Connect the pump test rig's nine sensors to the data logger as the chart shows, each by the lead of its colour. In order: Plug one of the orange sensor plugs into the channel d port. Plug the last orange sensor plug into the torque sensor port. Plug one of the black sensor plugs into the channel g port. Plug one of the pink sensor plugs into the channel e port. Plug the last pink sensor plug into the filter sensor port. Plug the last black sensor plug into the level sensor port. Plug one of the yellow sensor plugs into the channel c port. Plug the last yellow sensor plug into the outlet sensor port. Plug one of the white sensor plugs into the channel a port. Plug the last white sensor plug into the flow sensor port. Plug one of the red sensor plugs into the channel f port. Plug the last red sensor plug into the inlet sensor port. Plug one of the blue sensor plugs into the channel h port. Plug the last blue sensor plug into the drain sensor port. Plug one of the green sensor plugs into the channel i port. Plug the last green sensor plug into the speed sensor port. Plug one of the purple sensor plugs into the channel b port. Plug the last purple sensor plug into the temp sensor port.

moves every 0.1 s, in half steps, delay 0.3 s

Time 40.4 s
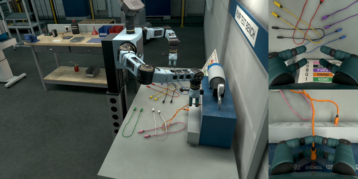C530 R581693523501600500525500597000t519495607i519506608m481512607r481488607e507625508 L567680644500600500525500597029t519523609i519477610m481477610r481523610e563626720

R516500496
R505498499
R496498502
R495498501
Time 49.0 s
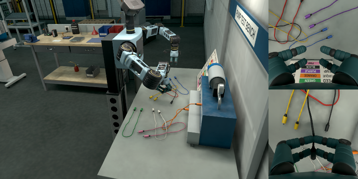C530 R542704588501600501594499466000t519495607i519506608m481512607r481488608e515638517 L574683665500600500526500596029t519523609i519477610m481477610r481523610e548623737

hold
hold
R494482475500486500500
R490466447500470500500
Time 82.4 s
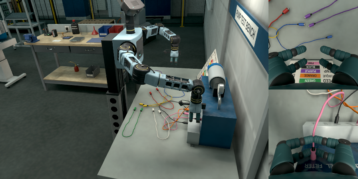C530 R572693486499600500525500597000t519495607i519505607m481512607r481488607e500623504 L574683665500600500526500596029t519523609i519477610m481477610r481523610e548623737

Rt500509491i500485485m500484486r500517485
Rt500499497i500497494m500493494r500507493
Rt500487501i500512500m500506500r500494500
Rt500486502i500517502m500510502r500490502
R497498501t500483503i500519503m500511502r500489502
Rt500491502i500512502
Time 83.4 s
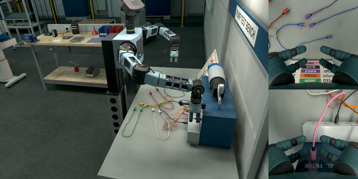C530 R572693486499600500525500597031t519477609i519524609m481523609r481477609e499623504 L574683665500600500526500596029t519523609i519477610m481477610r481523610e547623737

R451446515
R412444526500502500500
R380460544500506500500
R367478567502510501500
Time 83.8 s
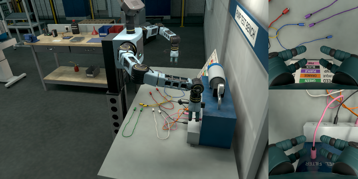C530 R570689487499600500525500597030t519477609i519523609m481523609r481477609e495621503 L574683665500600500526500596029t519523609i519477610m481477610r481523610e547623737

R388498596502516501500
R433514628503520502500
R480526649503522502500
R518534660503524502500e550506498
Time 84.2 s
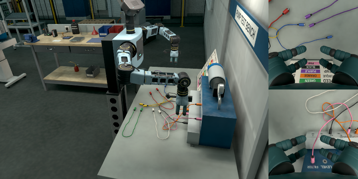C530 R550684496500600499529501596029t519477609i519523609m481523609r481477609e474619500 L574683665500600500526500596029t519523609i519477610m481477610r481523610e547623737

R540536662503526502500e583510501
R550536661502526501500e610510508
R553536660502528501500
R555534661503526499500
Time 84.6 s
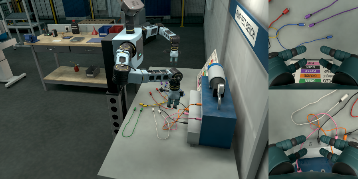C530 R550689520499600500542501591029t519477609i519523609m481523609r481477609e478619500 L574683665500600500526500596029t519523609i519477610m481477610r481523610e548623737

R555536661503526499500
R556536660503526499500
R554538659501526498500
R554540659501524498500
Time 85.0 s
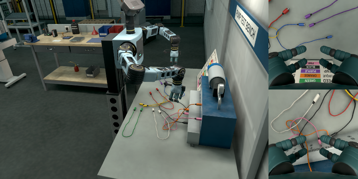C530 R559695546499600500555501584029t519477609i519523609m481523609r481477609e498623504 L574683665500600500526500596029t519523609i519477610m481477610r481523610e548623737

R549554651501520498500e612538589
R544572636501518498500
R535584605
R520584568502508497500
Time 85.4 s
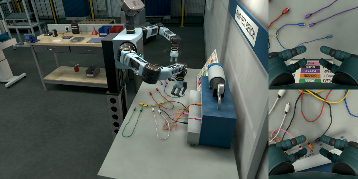C530 R568702571498600500566501575029t519477609i519523609m481523609r481477609e519629516 L574683665500600500526500596029t519523609i519477610m481477610r481523610e548623737

R508568533
R502540513
R498518503
hold
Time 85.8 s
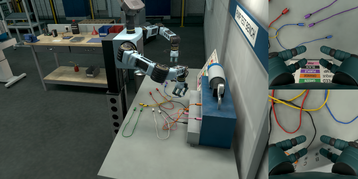C530 R572715585498600500570501571029t519477609i519523609m481523609r481477609e528636528 L574683666500600500526500596029t519523609i519477610m481477610r481523610e548623737

hold
hold
hold
hold
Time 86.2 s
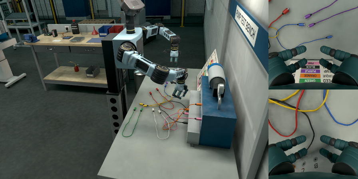C530 R572717585499600501570500571029t519477609i519523609m481523609r481477609e528637528 L574683665500600500526500596029t519523609i519477610m481477610r481523610e547623737

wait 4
R496526495500498500500t500505500i500495500m500495500r500505500
R496550495
R494570494t500505500i500495500r500505500
R498568496t500502499i500498499m500498499r500503498
R497554498t500505497i500493496m500493496r500508495
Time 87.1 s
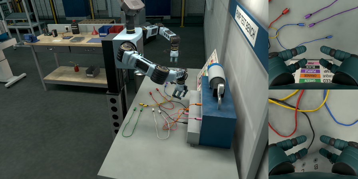C530 R572721585499600501570500572023t519481609i519520609m481520609r481480609e527639529 L574683665500600500526500596029t519523609i519477610m481477610r481523610e547623737

R497538498t500501500i500499500m500499500r500501500
Rt500500501m500500501r500499501
hold
hold
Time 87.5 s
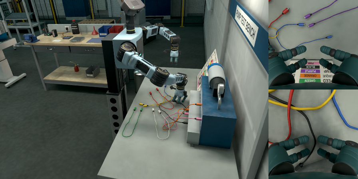C530 R572730585499600501570501572015t519484608i519516607m481516607r481485607e527643531 L574683665500600500526500596029t519523609i519477610m481477610r481523610e548623737

Rt500504501i500496501m500496501r500504501
hold
Rt500505501i500495501m500496501
Rt500505500i500495500m500496500r500505500
Rt500505500i500495500m500495500r500505500
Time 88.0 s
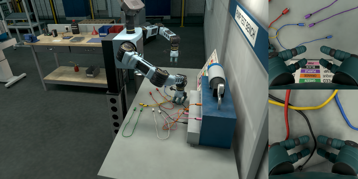C530 R572731585499600501569500572013t519486609i519515609m481515608r481485609e527644532 L574683665500600500526500596029t519523609i519477610m481477610r481523610e548623737

R498502499t500505500i500495500
Rt500505500i500495500m500496500r500504500
Rt500505500i500495500m500496500r500504500
Rt500505500i500495500m500496501r500504501
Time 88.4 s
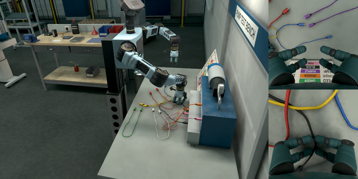C530 R572731585499600501569500572001t519492609i519509609m481510608r481491608e527644532 L574683665500600500526500596029t519523609i519477610m481477610r481523610e548623737

Rt500500499i500500499m500495500r500505500
Rm500495500r500505500
Rm500494499r500506499
Rt500505497i500494496m500495496r500505496
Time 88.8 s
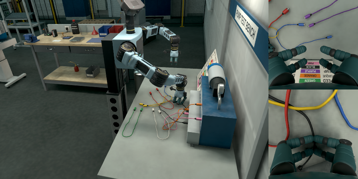C530 R572731585499600501569500572000t519495610i519508610m481507610r481493610e527644531 L574683665500600500526500596029t519523609i519477610m481477610r481523610e548623737

Rt500510493i500486490m500487488r500513488
Rt500514488i500480481m500481479r500519479
Rt500514487i500479479m500479478r500521478
R496502502m500480479
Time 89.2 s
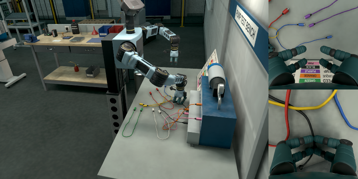C530 R572731585500600500570500572000t519494609i519508609m481507610r481494610e527644532 L574683665500600500526500596029t519523609i519477610m481477610r481523610e548623737

R489492510502502501500r500520479
R478484522502506501500
R464482537500510500500e503494502
R451484550500514500500e506498506
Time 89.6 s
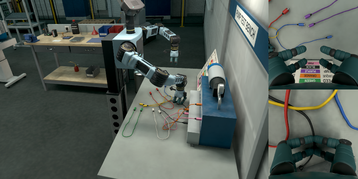C530 R572731585499600500570500572000t519495609i519507609m481506609r481494609e527644532 L574683665500600500526500596029t519523609i519477610m481477610r481523610e548623737

R443490559500516500500
R441494563500518500500
R443498559500516500500
R450500552500514500500
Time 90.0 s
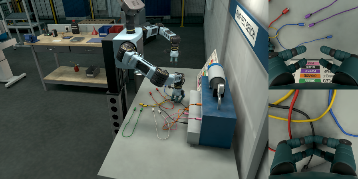C530 R568729589499600501573500569000t519495609i519507609m481506609r481494609e527644532 L574683665500600500526500596029t519523609i519477610m481477610r481523610e547623737

R465500535
R480500518
R491500507502502501500
hold
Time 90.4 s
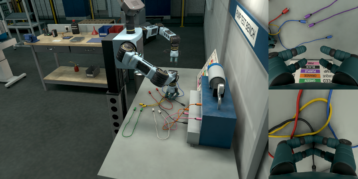C530 R558728600500600501579500561000t519495609i519507609m481506609r481495609e528647535 L574683665500600500526500596029t519523609i519477610m481477610r481523610e548623737

hold
hold
R497498498
hold
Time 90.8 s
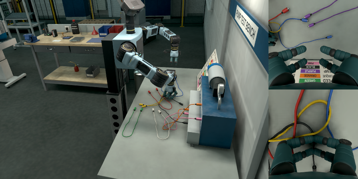C530 R556729602499600501580500560000t519495609i519507609m481506609r481495609e528647535 L574683665500600500526500596029t519523609i519477610m481477610r481523610e548623737

Rt500510490i500484484m500484483r500516483
Rt500498496i500497494m500498493r500502493
Rt500486499i500512499m500512499r500487499
Rt500486500i500516500m500516500r500483500
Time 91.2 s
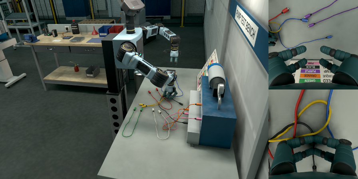C530 R556728602499600501580500560000t519495609i519507609m481506609r481495609e528647535 L574683665500600500526500596029t519523609i519477610m481477610r481523610e548623737

Rt500484502i500517502m500518502r500482502
Rt500492502i500509502m500510502r500490502
Rm500504501r500496501
hold
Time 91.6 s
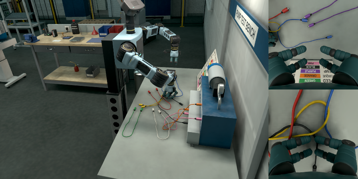C530 R556728602499600501580500560018t519483608i519517608m481517608r481483608e528647535 L574683665500600500526500596029t519523609i519477610m481477610r481523610e548623737

R506484490m500499500
R518462474r500501500
R540448445500498500500
R560446415498496499500
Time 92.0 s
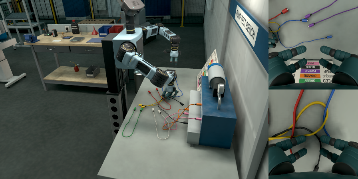C530 R556728602499600501580500560030t519477610i519523609m481523609r481477609e528647535 L574683665500600500526500596029t519523609i519477610m481477610r481523610e548623737

R568456406498494499500e490456459
R563468414
R542480441500496500500
R522490467
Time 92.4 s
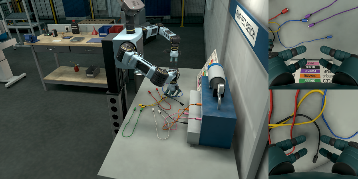C530 R563721593499600501579500561030t519477610i519523609m481522609r481478609e526641529 L574683665500600500526500596029t519523609i519477610m481477610r481523610e548623737

hold
hold
hold
hold
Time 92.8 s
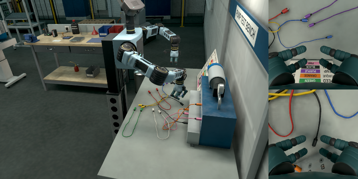C530 R571718583499600501578500563030t519477610i519523609m481522609r481478609e526638526 L574683665500600500526500596029t519523609i519477610m481477610r481523610e547623737

hold
R503524507500518500500t500501499r500501499
R510548511500534500500t500505497i500493496m500493496r500507496
R512568512500536500500t500504500i500496500m500497500r500503500
R507568509501524498500t500505497i500492496m500492496r500507496
R501556503t500499501i500501501m500501501r500499501
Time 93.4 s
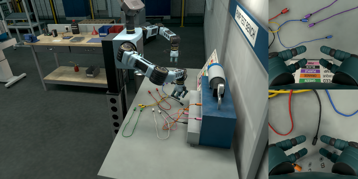C530 R571719584499600501581500559030t519477609i519523609m481522609r481478609e526640528 L574683665500600500526500596029t519523609i519477610m481477610r481523610e547623737

R497538501t500500501i500501501m500501501r500499501
R497520498
hold
R498502499
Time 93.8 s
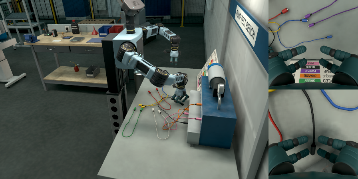C530 R573730585499600501588500548020t519481608i519518607m481517607r481483607e526645531 L574683665500600500526500596029t519523609i519477610m481477610r481523610e547623737

hold
Rr500499501
Rm500501501
Rt500505501i500496501m500496501r500504501
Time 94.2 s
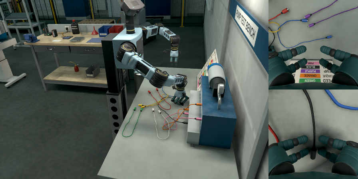C530 R573731585500600501588500548022t519481609i519519609m481519608r481481608e526645532 L574683665500600500526500596029t519523609i519477610m481477610r481523610e548623737

hold
Rt500505500i500495500m500495500
Rt500505500i500495500m500495500r500505500
Rt500505500i500495500m500495500r500505500
Rt500505500i500495500m500501500r500499500
Rt500505500i500495500m500501500
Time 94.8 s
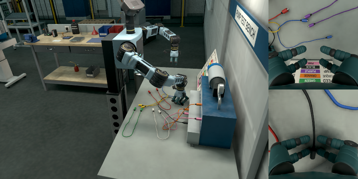C530 R573731585500600501588499548011t519487609i519514609m481514609r481485609e526645532 L574683665500600500526500596029t519523609i519477610m481477610r481523610e548623737

Rt500505500i500495500
Rt500505500i500495500
Rt500505500i500495500
Rt500503498i500495497m500495498r500505498
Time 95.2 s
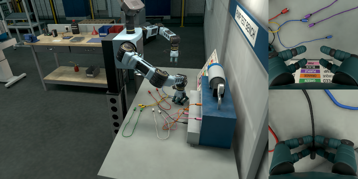C530 R573731585500600501588499548000t519493609i519509609m481514609r481485608e526645532 L574683665500600500526500596029t519523609i519477610m481477610r481523610e548623737

Rt500508492i500486489m500486491r500514491
Rt500513487i500480480m500480483r500520483
Rt500514486i500479479m500480481r500520482
R497488498t500513488m500481482r500519483
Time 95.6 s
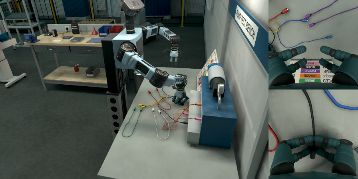C530 R573731585500600501588499548000t519495609i519508609m481513608r481487608e526645531 L574683665500600500526500596029t519523609i519477610m481477610r481523610e548623737

R495466497i500481481m500481483r500519484
R489430491e498462473
R480390479
R472370469
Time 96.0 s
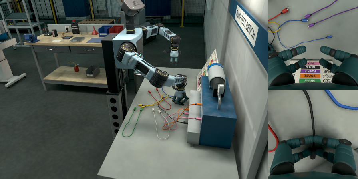C530 R573730585500600501588500548000t519496608i519506608m481512608r481488607e526645531 L574683665500600500526500596029t519523609i519477610m481477610r481523610e548623737

R466372463
R470400468499500502500
R480440479
hold
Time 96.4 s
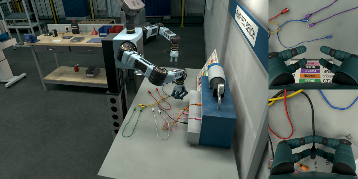C530 R569711581501600501588499548000t519496608i519506608m481512608r481488607e523636522 L574683665500600500526500596029t519523609i519477610m481477610r481523610e547623737

hold
hold
hold
hold
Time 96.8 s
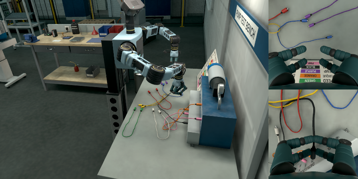C530 R567704578500600501588499548000t519496608i519506608m481512608r481488607e521632519 L574683665500600500526500596029t519523609i519477610m481477610r481523610e548623737

hold
R481486477500494500500
R462474451500486500500
R436456417500472500500
